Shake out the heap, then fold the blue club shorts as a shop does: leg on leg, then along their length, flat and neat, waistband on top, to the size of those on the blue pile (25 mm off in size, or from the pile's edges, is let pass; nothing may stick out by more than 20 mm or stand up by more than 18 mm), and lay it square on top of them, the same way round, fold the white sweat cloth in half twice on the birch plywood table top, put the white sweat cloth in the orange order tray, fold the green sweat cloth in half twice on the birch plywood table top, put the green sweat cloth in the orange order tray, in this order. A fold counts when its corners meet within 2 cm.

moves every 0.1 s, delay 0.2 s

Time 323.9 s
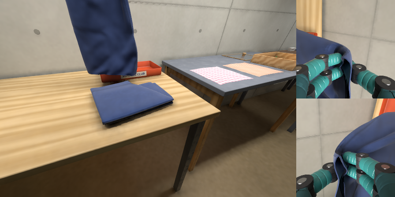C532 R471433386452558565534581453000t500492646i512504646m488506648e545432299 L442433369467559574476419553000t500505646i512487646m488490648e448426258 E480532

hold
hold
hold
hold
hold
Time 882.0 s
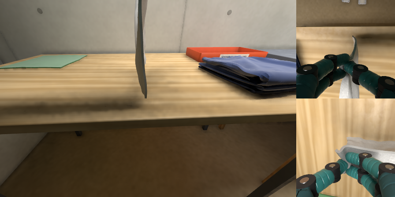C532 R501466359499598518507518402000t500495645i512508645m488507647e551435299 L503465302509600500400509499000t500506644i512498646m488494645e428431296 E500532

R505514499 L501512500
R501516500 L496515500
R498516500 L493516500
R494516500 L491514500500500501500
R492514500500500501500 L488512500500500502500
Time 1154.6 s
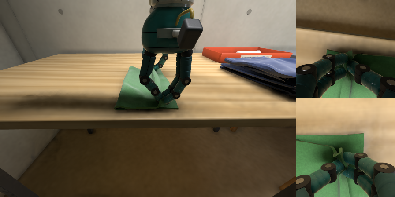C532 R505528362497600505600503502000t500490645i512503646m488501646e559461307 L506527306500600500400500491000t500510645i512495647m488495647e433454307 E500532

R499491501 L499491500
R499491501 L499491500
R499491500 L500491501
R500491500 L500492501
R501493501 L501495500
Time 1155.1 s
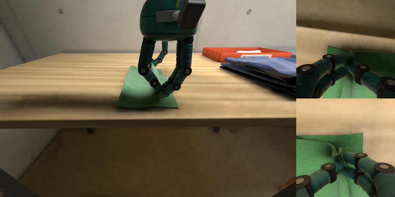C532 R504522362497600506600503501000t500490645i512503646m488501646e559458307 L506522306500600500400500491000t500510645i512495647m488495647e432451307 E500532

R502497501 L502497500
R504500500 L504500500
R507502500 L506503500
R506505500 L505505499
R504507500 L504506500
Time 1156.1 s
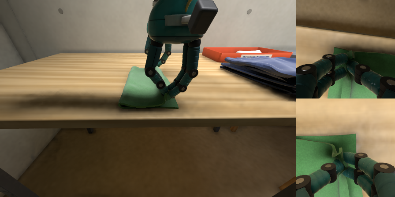C532 R508525363497600506600503501000t500490645i512503646m488501646e562460307 L509525306500600500400500491000t500510645i512495647m488495647e436453307 E500532

R502506500 L501506499
R501505500 L501504500
R500503500 L501503500
R500501500
R500501500
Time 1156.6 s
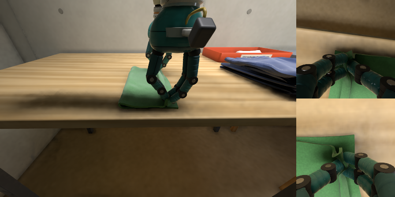C532 R508528363497600506600503501000t500490645i512503646m488501646e563461307 L510528306500600500400500491000t500510645i512495647m488495647e437455307 E500532

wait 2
R499500500 L499501500
R498501499
R497501499 L499502499
R497501499
L500501499
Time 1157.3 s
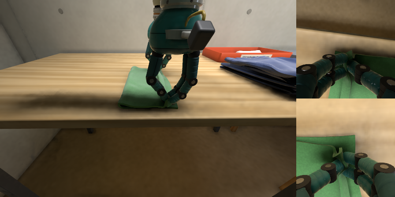C532 R508528362497600506600503501000t500490645i512503646m488501646e562461307 L510528306500600500400500491000t500510645i512495647m488495647e436455307 E500532

L500500499
hold
hold
Lt500489495i500505496m500505496
Lt500501500i500491499m500491499
Li500490499m500491499
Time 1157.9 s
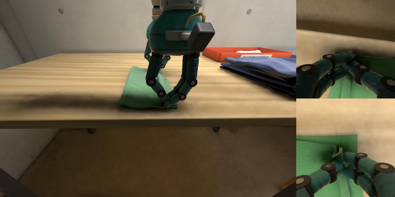C532 R507529362497600506600503501000t500490645i512503646m488501646e562461307 L510529306500600500400500491000t500510645i512495647m488495647e436455307 E500532

Li500489500m500489500
Li500486501m500486501
Li500485501m500486501
L500500500501500499500i500485500m500485500
Li500489500m500488500
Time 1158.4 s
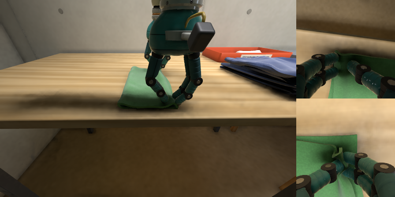C532 R507529362497600506600503501000t500490645i512503646m488501646e562461307 L510529306500600500400500491017t500511645i512477647m488478647e436455307 E500532

L500500500500500500500i500493500
hold
hold
hold
Rt500499500i500509499m500509499
hold
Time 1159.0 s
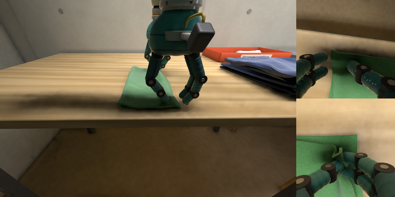C532 R507529362497600506600503501000t500490645i512503646m488501646e562461307 L510529306500600501400501491028t500511645i512466647m488466647e436455307 E500532

Ri500510499m500510499
Rt500499501i500513501m500513501
Ri500515502m500514502
Ri500516501m500515501
Ri500515500m500515500
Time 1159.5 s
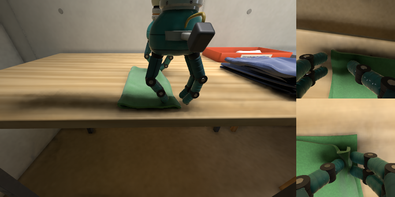C532 R507529362497600506600503501015t500489646i512522647m488520647e562461307 L510529306500600501400501491028t500511645i512466647m488466647e436455307 E500532

Rm500512500
Ri500506500
hold
hold
R500498500 L500498500
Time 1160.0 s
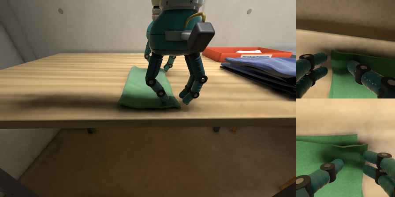C532 R507529362497600506600503501028t500489646i512534646m488534647e562461307 L510529306500600501400501491028t500511645i512466647m488466647e436455307 E500532

R501495500 L501495500
R501491500 L501492500
R501489500 L501490500
R500489500 L501488501
R500489501 L500488501e500490499
R500489501 L500489501
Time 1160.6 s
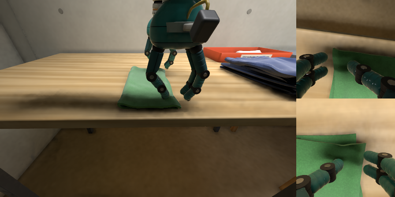C532 R507525362497600506600503501028t500489646i512534646m488534647e563459307 L510525306500600501400501491028t500511645i512466647m488466647e436453307 E500532

R500489501 L500489502
R500491501 L500491502
R500493501 L500493502
hold
hold
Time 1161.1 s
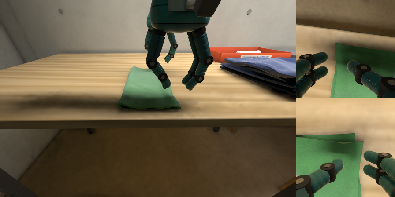C532 R507519363497600506600503502028t500489646i512534646m488534647e562457307 L510519306501600501400501491028t500511645i512466647m488466647e436450307 E500532

L500500500
hold
R500499500t500490500i500510500m500510500
Rt500482500i500515500m500523499
Rt500482500m500521500
Rt500480500m500519499
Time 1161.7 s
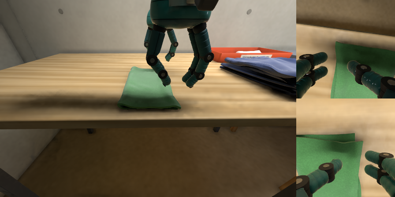C532 R507519363497600506600503501045t500480646i512542647m488543647e562456307 L510519307500600501400501491028t500511645i512466647m488466647e436449307 E500532

Rt500486500m500514499
Rm500512499
Rm500510499
Rm500509498
Rm500509498
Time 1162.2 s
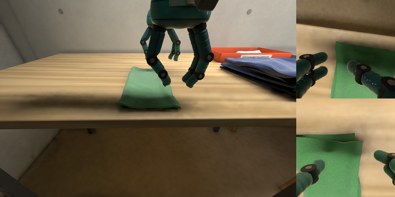C532 R507519363497600506600503501081t500460646i512549647m488569646e562456307 L510519307500600501400501491028t500511645i512466647m488466647e436449307 E500532

Rm500508498
Rm500507498
Rm500507498
Rm500506498
Rm500506498
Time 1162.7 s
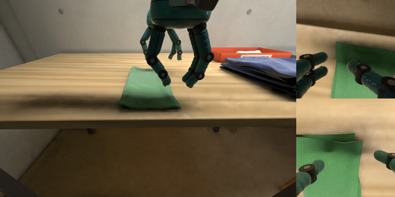C532 R507519363497600506600503501087t500460646i512549647m488579643e562456307 L510519307500600501400501491028t500511645i512466647m488466647e436449307 E500532

Rm500505498
hold
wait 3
R496501502499500500500
R492501504t500501499
R487501505498500501500
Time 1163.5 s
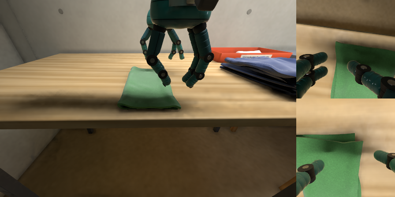C532 R507519363497600506600503501091t500460646i512549647m488587640e561457307 L510519307500600501400501491028t500511645i512466647m488466647e436449307 E500532

R485501505498500502500
R485503505498500502500
R487504506498500502500
R489504505498500502500
R491505504498500501500
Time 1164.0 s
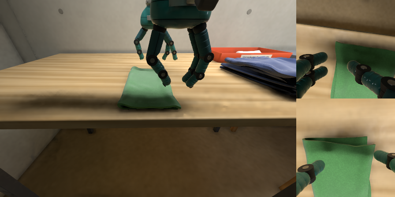C532 R500520365495600502600505501090t500461645i512549647m488587640e550459307 L510519307500600501400500491028t500511645i512466647m488466647e436449307 E500532

R493505503498500501500
R495506502498500501500
R498508501498501501500
R499509500
R499509500500500501500
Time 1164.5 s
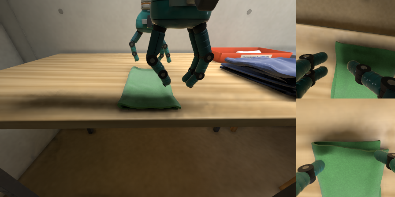C532 R496523367492600497600508500090t500461645i512549647m488587640e541461305 L510519307500600501400501491028t500511645i512466647m488466647e436449307 E500532

R500507501
R500504501
R500501500
hold
hold
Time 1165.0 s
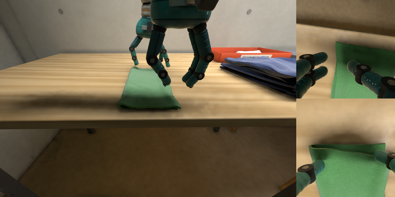C532 R496526367491600497600509501090t500461645i512549647m488587640e540463305 L510519307500600501400501491028t500511645i512466647m488466647e436449307 E500532

hold
R499502500
R497503500
R498503500
R499503500
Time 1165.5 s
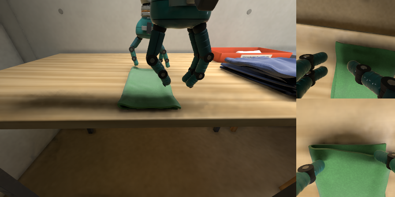C532 R495527367491600497600509500090t500461645i512549647m488587640e539463305 L510519307500600501400501491028t500511645i512466647m488466647e436449307 E500532

R500504500
R500504500
R500504500
R500505500
R500505500
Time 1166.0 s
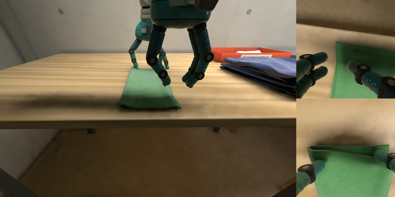C532 R495529367491600497600509500090t500461645i512549646m488587640e539464305 L510519307500600501400501491028t500511645i512466647m488466647e436449307 E500532

R500504500
R500503500
hold
R500500500
hold
hold
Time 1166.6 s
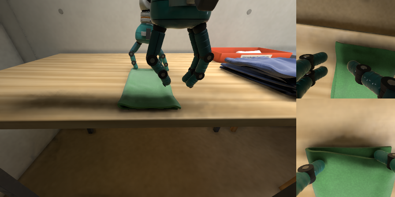C532 R495530367491600497600509501090t500461645i512549646m488587640e538465305 L510519307500600501400501491028t500511645i512466647m488466647e436449307 E500532

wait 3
Rt500495500
Rt500484500
hold
Rt500489500
hold
hold
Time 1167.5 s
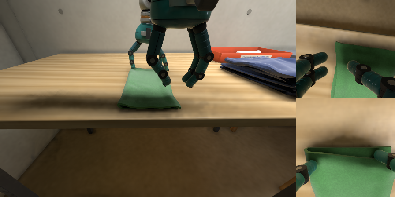C532 R495530367491600497600509501104t500447645i512549646m488587640e538465305 L510519307500600501400501491028t500511645i512466647m488466647e436449307 E500532

hold
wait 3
R500497500
R500494500t500501500
R500491500
R500491500
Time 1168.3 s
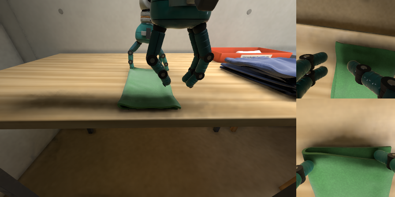C532 R495529367491600497600509500106t500444645i512549646m488587640e539464305 L510519307500600501400501491028t500511645i512466647m488466647e436449307 E500532

R500491500
R500500500
hold
hold
hold
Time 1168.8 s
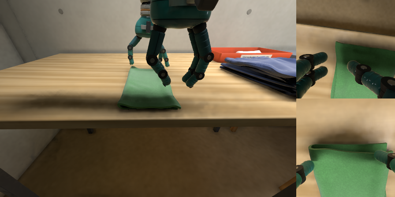C532 R495527367491600497600509500106t500445645i512549646m488587640e539463305 L510519307500600501400501491028t500511645i512466647m488466647e436449307 E500532

hold
Rt500498500
Rt500516500
hold
Rt500515499
Rt500507499
hold
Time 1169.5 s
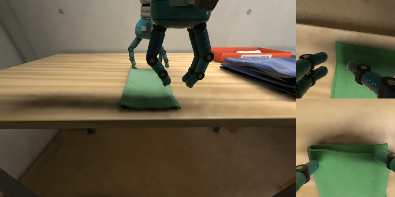C532 R495527367491600497600509500092t500458645i512549646m488587640e539463305 L510519307500600501400501491028t500511645i512466647m488466647e436449307 E500532

Rt500501500
Rt500499500
Rt500498501
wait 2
R500501499500498500500
R500502498501495500500
R501503498501494500500
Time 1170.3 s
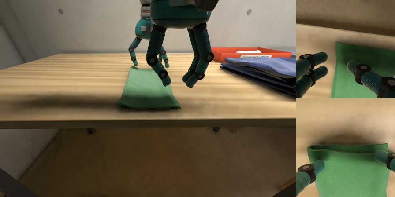C532 R495527367491600497600509502090t500460645i512549646m488587640e539463305 L510519307500600501400501491028t500511645i512466647m488466647e436449307 E500532

R501504499500496500500
R500504500500498500500
R499504500
R500503500
R500504500
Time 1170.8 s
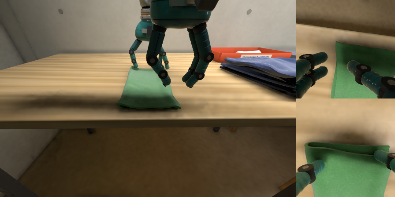C532 R495529366491600497599509508090t500460645i512549646m488587640e541464305 L510519307500600501400501491028t500511645i512466647m488466647e436449307 E500532

R500504500
R500505500
R500504500
R500500500
hold
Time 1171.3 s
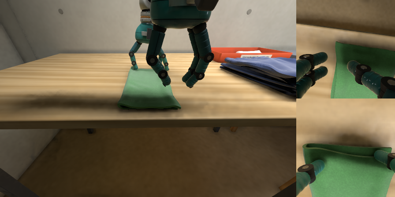C532 R496531366492600497599509508090t500460645i512549646m488587640e540465305 L510519307500600501400501491028t500511645i512466647m488466647e436449307 E500532

hold
hold
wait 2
Rt500490500
Rt500483500
hold
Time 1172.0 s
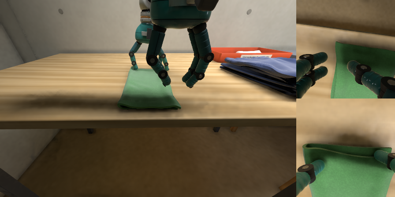C532 R496530366492600497599509508095t500456646i512549646m488587640e540465305 L510519307500600501400501491028t500511645i512466647m488466647e436449307 E500532

hold
hold
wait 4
R500497500
R500493500
R500491500
